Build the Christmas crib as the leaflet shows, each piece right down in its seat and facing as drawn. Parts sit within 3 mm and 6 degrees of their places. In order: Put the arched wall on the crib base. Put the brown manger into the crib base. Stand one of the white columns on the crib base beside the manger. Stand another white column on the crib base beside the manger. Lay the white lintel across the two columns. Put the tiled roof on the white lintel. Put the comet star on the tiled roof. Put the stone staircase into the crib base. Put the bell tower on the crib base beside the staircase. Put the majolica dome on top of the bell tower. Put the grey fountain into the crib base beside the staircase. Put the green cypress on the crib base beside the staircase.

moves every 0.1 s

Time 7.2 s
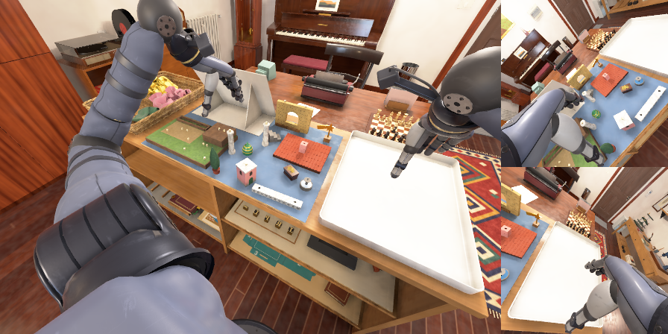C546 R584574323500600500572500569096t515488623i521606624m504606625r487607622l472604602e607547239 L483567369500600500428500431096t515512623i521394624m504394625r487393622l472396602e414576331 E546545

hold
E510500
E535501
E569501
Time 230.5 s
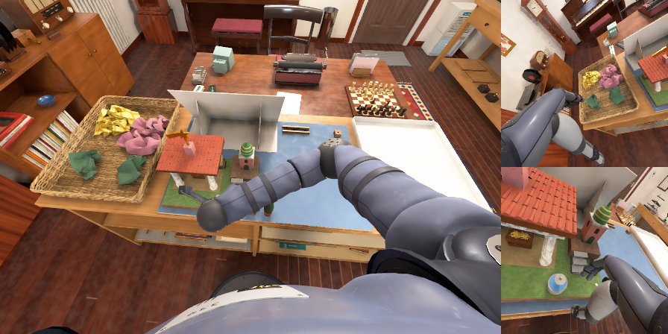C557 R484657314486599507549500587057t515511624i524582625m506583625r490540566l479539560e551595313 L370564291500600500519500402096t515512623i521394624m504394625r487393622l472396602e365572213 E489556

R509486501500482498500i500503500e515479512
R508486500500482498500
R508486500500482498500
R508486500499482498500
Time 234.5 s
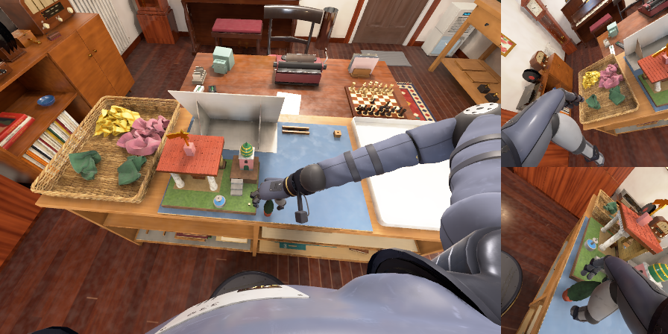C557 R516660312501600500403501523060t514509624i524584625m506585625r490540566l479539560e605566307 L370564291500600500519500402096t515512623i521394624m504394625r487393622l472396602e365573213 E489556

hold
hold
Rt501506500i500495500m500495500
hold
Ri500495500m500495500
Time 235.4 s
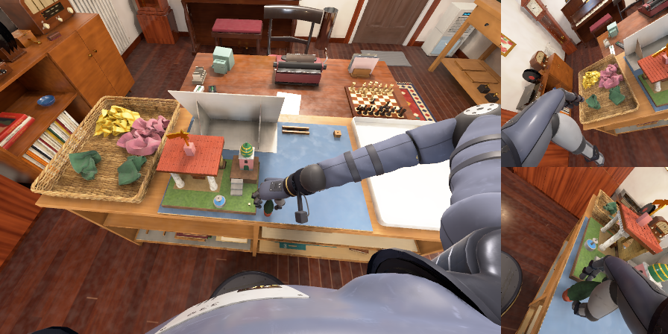C557 R516660313501600500403501523041t515518624i524574625m506574625r490540566l479539560e605566307 L370564291500600500519500402096t515512623i521394624m504394625r487393622l472396602e365573213 E489556

Rt500504500i500495500m500495500
Rt500504500i500495500m500495500
Rt500504500i500495500m500495500
Rt500504500i500495500m500495500
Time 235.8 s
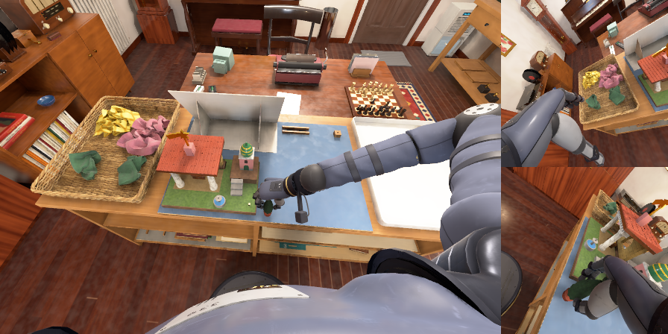C557 R516660313501600500403501523030t515523624i524568625m506568625r490540566l479539560e605566307 L370564291500600500519500402096t515512623i521394624m504394625r487393622l472396602e365573213 E489556

Rt499504500i500495500m500495500
Rt500499500i500499500m500495500
Rt500499500m500495500
Rt501506499i499497499m500500499l500500499
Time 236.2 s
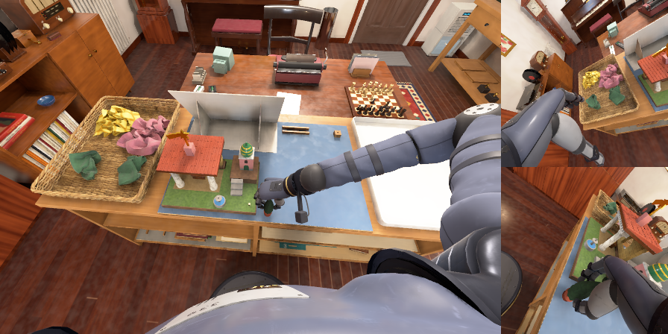C557 R516660313501600500403501523028t515521625i524566626m506563626r490540566l479539560e605566307 L370564291500600500519500402096t515512623i521394624m504394625r487393622l472396602e365573213 E489556

Rt501512498i499495499m500499499r500500497l500500498
Rt500510498i500496499m500500499l500500497
Ri500495499m500497499r500500497
Rr500500497l501501497
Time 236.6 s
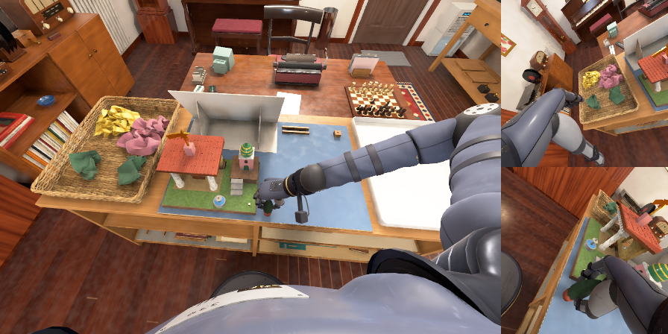C557 R516660313501600500403501523026t515524624i524566626m506565625r490540563l479539557e605566307 L370564291500600500519500402096t515512623i521394624m504394625r487393622l472396602e365573213 E489556

R501497500t501508499i499494499r500500497
R501490500r500500497l501501498
R500484500t501509498r500500497l500500498
R500482499t501510498l500500498
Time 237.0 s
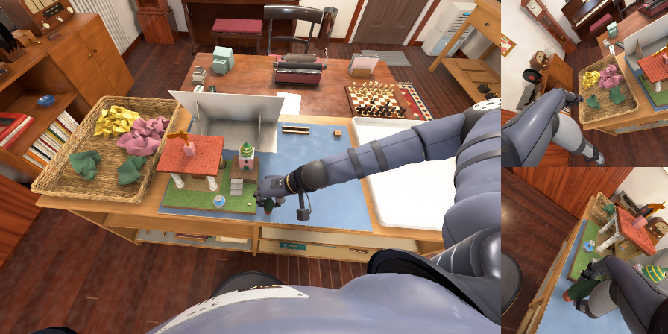C557 R516655313500600500403500523026t515524624i524566626m506565625r490540559l479540554e606563307 L370564291500600500519500402096t515512623i521394624m504394625r487393622l472396602e365573213 E489556

R500483500i499494498r500501497l500500498
R498484500m500496499l500501498
R494486502t502510498
R489491504r499501499
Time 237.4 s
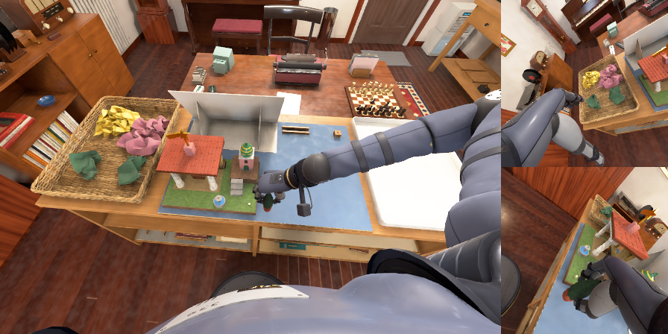C557 R514649313500600500403500523026t515524624i524566626m506564625r490541557l479541552e606559307 L370564291500600500519500402096t515512623i521394624m504394625r487393622l472396602e365573213 E489556

R486496506500500501500m500496498l500501499
R484499506i498493498r500501499
R484500505t501511497r500502499
R484500506500500501500
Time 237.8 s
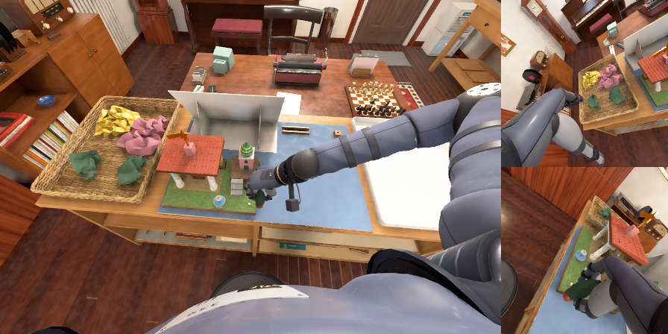C557 R507649316500600500403500523026t515524624i523566625m506564625r490543556l478542551e601559311 L370564291500600500519500402096t515512623i521394624m504394625r487393622l472396602e365573213 E489556

R484500506t501512497i499493498
R484501505500500501500
R486503504e487504507
R489506503
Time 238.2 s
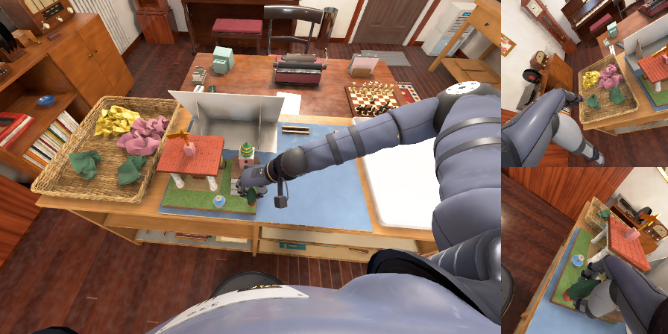C557 R501650318499600500403499523026t515524624i524566625m506564625r490543556l478542551e595561315 L370564291500600500519500402096t515512623i521394624m504394625r487393622l472396602e365573213 E489556

R493507503
hold
hold
hold
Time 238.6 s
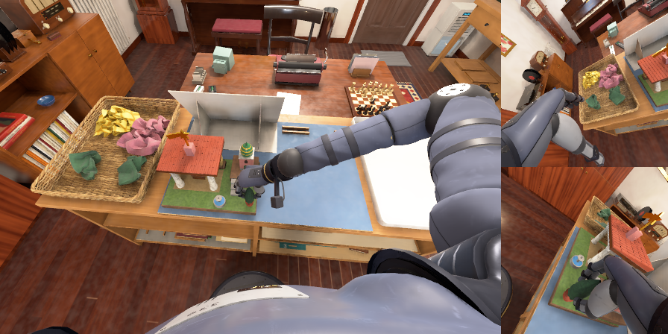C557 R500651318498600500403499523026t515524624i524566625m506564625r490543556l478542551e593562316 L370564291500600500519500402096t515512623i521394624m504394625r487393622l472396602e365573213 E489556

R500500500500500501500
hold
R500501500499500500500
R500501500498500500500
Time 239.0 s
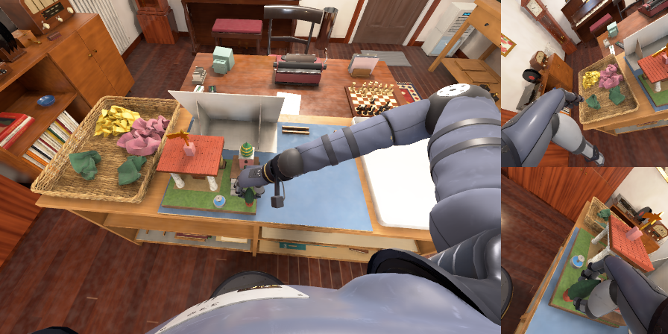C557 R500651318498600499403498523026t515524624i524566625m506564625r490543556l478542551e593563315 L370564291500600500519500402096t515512623i521394624m504394625r487393622l472396602e365573213 E489556

hold
hold
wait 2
R500500499
R500501499
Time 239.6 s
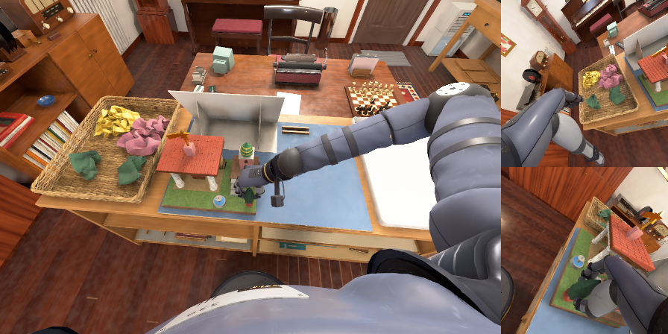C557 R500652318498600498403498523026t515524624i524566625m506564625r490543556l478542551e593562316 L370564291500600500519500402096t515512623i521394624m504394625r487393622l472396602e365573213 E489556

R500503500
R500503500
R500502500
R500502500
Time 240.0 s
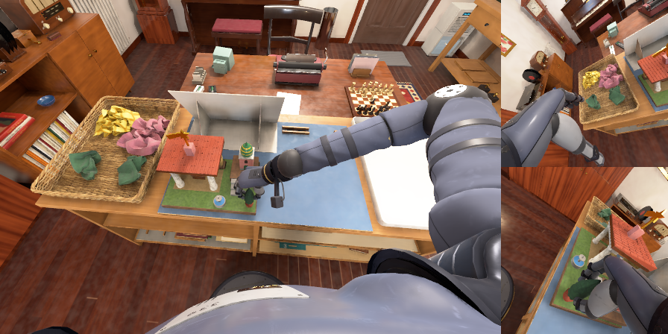C557 R499653318498600498403498523026t515524624i524566625m506564625r490543556l478542551e593563316 L370564291500600500519500402096t515512623i521394624m504394625r487393622l472396602e365573213 E489556

R500503500
hold
R500502500
R500502500
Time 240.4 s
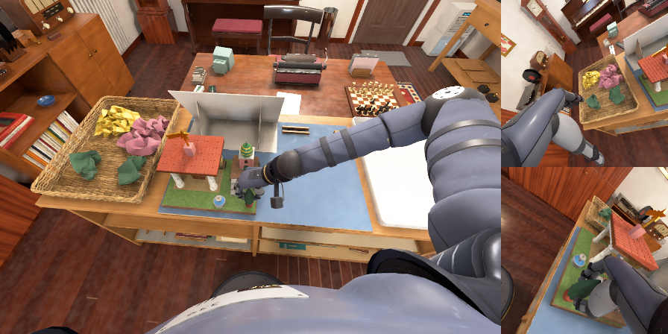C557 R499654318498600498403498523026t515524624i524566625m506564625r490543556l478542551e592564316 L370564291500600500519500402096t515512623i521394624m504394625r487393622l472396602e365573213 E489556

R500503500
Rt500512498m500497499
R500501500
hold
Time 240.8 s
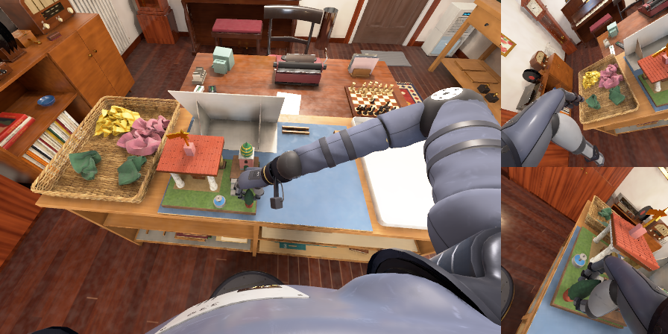C557 R499654319498600498403498523026t515524624i524566625m506564625r490543556l478542551e592564316 L370564291500600500519500402096t515512623i521394624m504394625r487393622l472396602e365573213 E489556

hold
Rt500506499i500496499m500498500
Rt501500500i500499500m500499500
Rt500498500i500502500m500501500
Rt500497500i500503500m500503500
Rt500497500i500504500m500505500
Rt500493500i500509500m500510500r500499502l500499501
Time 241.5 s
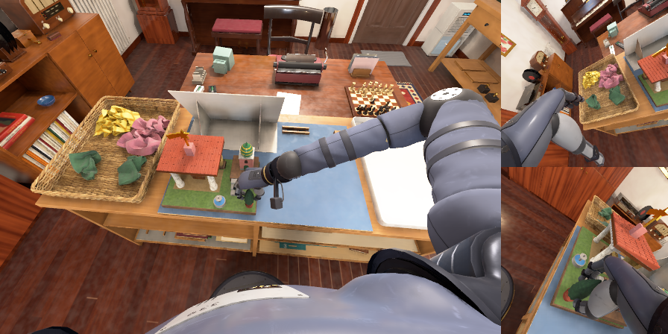C557 R499655318498600498403498523032t515521625i524569626m506567625r490543556l478542551e592565316 L370564291500600500519500402096t515512623i521394624m504394625r487393622l472396602e365573213 E489556

Rt500488500i500515500m500516500r500497503l500498505
Rt500491500r500499505l500499504
Rr500499503l501498504
Rr500500502l501499504
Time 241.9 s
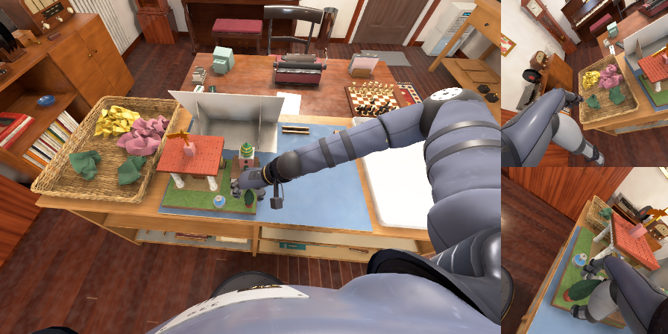C557 R499655318498600498403498523057t515511625i524583626m506583625r490541560l478540555e592565316 L370564291500600500519500402096t515512623i521394624m504394625r487393622l472396602e365573213 E489556

Rr500499505l501499504
hold
Rr500499503
Rr500500502
hold
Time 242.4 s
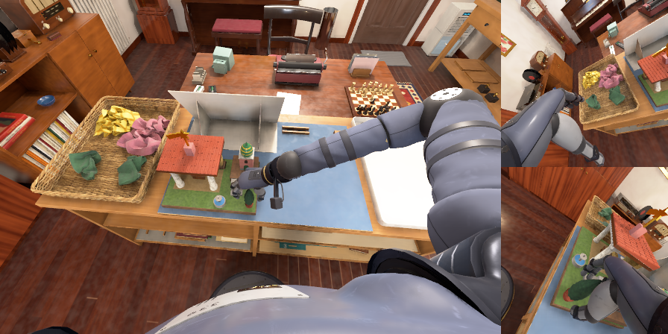C557 R499655318498600498403498523058t515510625i524584626m506583625r490540566l479539559e592565316 L370564291500600500519500402096t515512623i521394624m504394625r487393622l472396602e365573213 E489556

hold
R501489499
R501478499
R500474499
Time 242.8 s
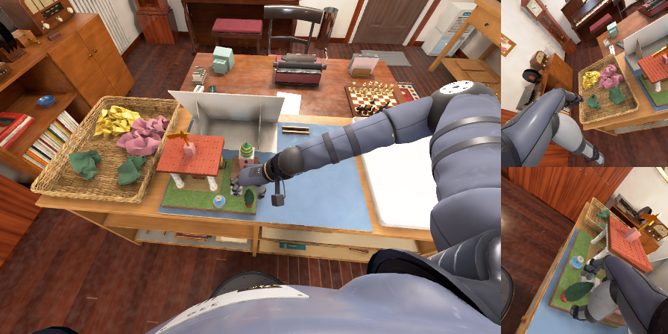C557 R500649318497600498403498523058t515510625i524584626m506583625r490540566l479539559e593561316 L370564291500600500519500402096t515512623i521394624m504394625r487393622l472396602e365573213 E489556

R500473499e501476502
R500473500
R500473500
R502474501
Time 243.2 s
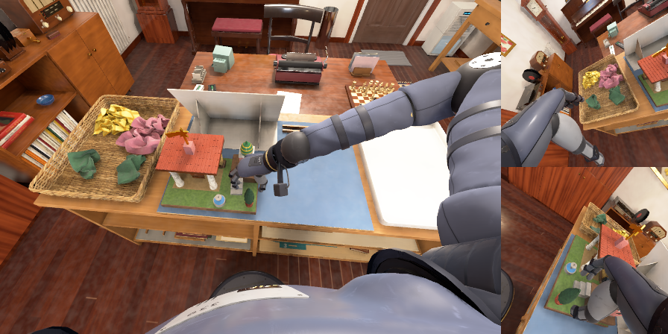C557 R500635318498600498403498523058t515510625i524584626m506583625r490540566l479539559e595550316 L370562291500600500519500402096t515512623i521394624m504394625r487393622l472396602e365571213 E489556

R506477501
R514486503
R522495504e521497487
R526500505e525505484
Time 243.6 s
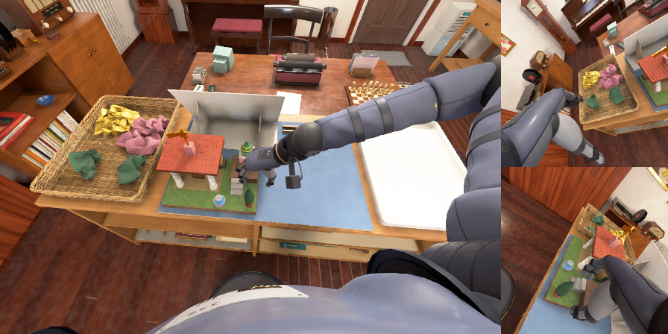C557 R507631320498600498403498523058t515510625i524584626m506583625r490540566l479539559e600545312 L370564291500600500519500402096t515512623i521394624m504394625r487393622l472396602e365573213 E489556

R527501505e524505483
R526501505501500499500e523505482
R526501504e522506481
R525501504e521507480
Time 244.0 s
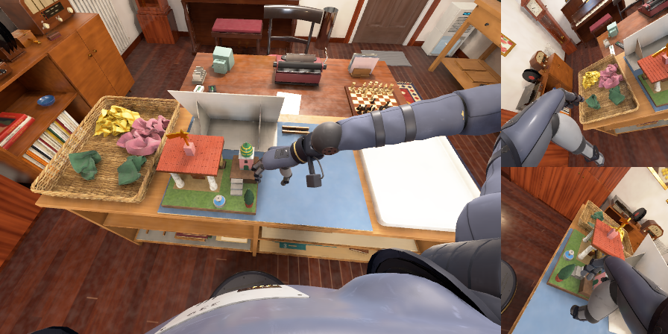C557 R518632321498600499403499523058t515510625i524584626m506583625r490540566l479539559e611548304 L370564291500600500519500402096t515512623i521394624m504394625r487393622l472396602e365574213 E489556

R525500505e521507479
R526502505500500499500e520509479
R526501505
R526502504
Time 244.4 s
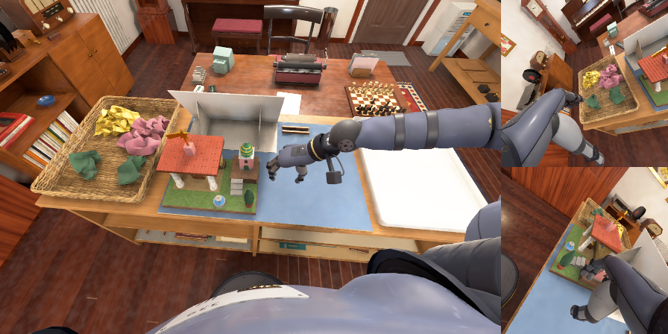C557 R529632324499600499403499523058t515510625i524584626m506583625r490540566l479539559e619550295 L370564291500600500519500402096t515512623i521394624m504394625r487393622l472396602e365573213 E489556

R526501505500500499500
R526500505
R526500505
R526501505
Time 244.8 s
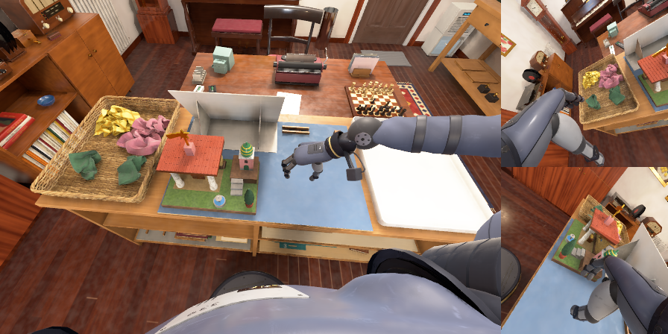C557 R541633326500600499403500523058t515510625i524584626m506583625r490540566l479539559e626551286 L370564291500600500519500402096t515512623i521394624m504394625r487393622l472396602e365573213 E489556

R525502504500500499500
R515501502
R505500501
hold
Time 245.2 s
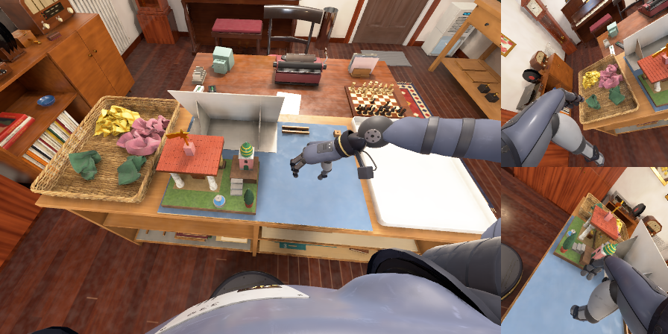C557 R546633326500600499403500523058t515510625i524584626m506583625r490540566l479539559e628552281 L370564291500600500519500402096t515512623i521394624m504394625r487393622l472396602e365573213 E489556

hold
hold
hold
hold
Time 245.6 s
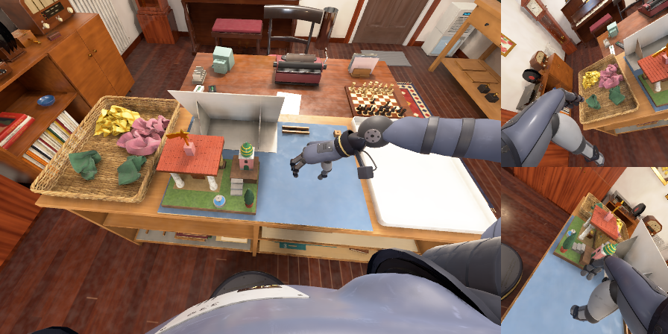C557 R546633326500600499403501523058t515510625i524584626m506583625r490540566l479539559e628552281 L370564291500600500519500402096t515512623i521394624m504394625r487393622l472396602e365573213 E489556

hold
hold
hold
hold
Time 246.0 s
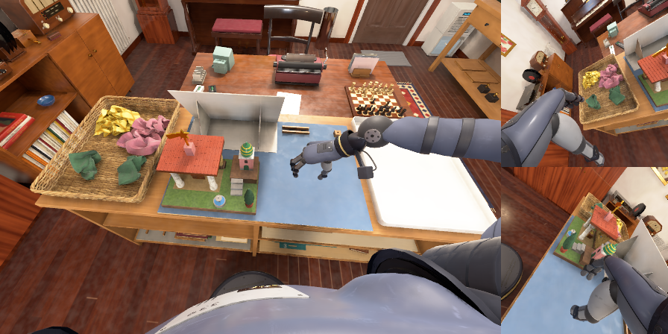C557 R546633326501600499403501523058t515510625i524584626m506583625r490540566l479539559e628552281 L370564291500600500519500402096t515512623i521394624m504394625r487393622l472396602e365573213 E489556

hold
hold
hold
hold
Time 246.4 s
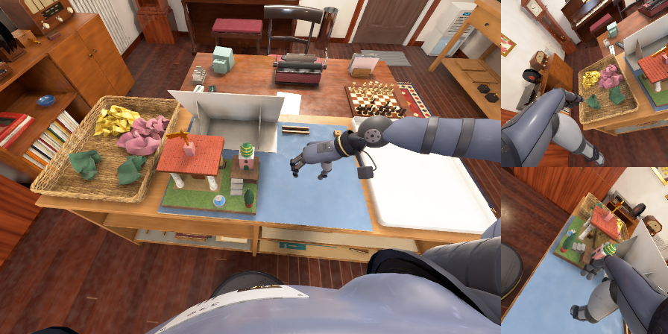C557 R546633326500600499403501523058t515510625i524584626m506583625r490540566l479539559e628552281 L370564291500600500519500402096t515512623i521394624m504394625r487393622l472396602e365573213 E489556

done
